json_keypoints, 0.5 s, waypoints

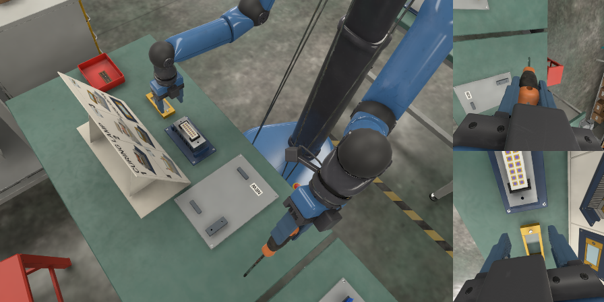R 517 -260 921, 0 0 -100, 100 -4 0, 65. L 628 319 1209, 50 0 -87, 83 -29 47, 31. Base. Camera 844 347 1824, -35 -34 -88, -76 65 5
{"right": {"points": [517.2, -259.3, 1040.5, 474.7, -258.1, 920.5, 559.7, -261.2, 920.5]}, "left": {"points": [569.0, 319.1, 1313.7, 649.6, 312.1, 1221.5, 607.3, 326.9, 1197.4]}, "base": [0.0, 0.0, 0.000]}

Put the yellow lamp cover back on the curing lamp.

{"right": {"points": [514.1, -313.7, 1025.6, 470.3, -312.4, 905.5, 558.4, -315.6, 905.7]}, "left": {"points": [568.8, 319.1, 1313.9, 636.9, 316.5, 1214.5, 619.9, 322.5, 1204.8]}, "base": [0.1, -0.1, 0.000]}
